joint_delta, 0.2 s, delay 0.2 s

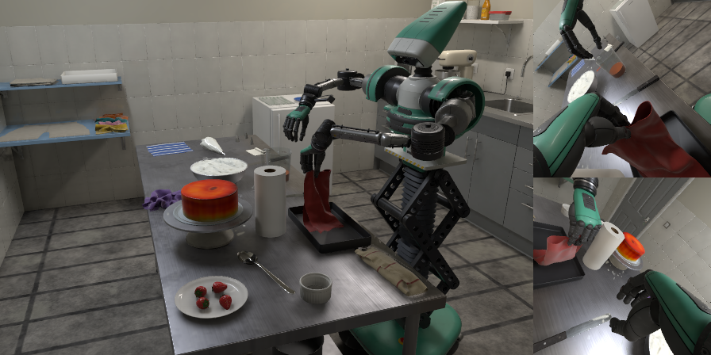R joints 31 89 -31 131 81 -43 10, 420 -229 1094, 14 10 -99, 81 56 17, 32, tips 15 23 124, 21 70 126, 4 71 125, -12 71 122, -28 73 109. L joints 78 38 -82 94 106 -59 -46, 451 14 1024, 0 -5 -100, 6 100 -5, 0, tips 16 -43 126, 22 -55 126, 4 -50 127, -13 -47 122, -27 -49 110. Torso joints 352. Base. Camera 1142 1490 1594, -30 -89 -34, -95 33 -1

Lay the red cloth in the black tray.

R501501501500502499500501t500500500i500500500m500500500r500500500l500500500 L504480477490490531517500t501474490i498515494m501509496r500500500l500500500 T499 B500500500
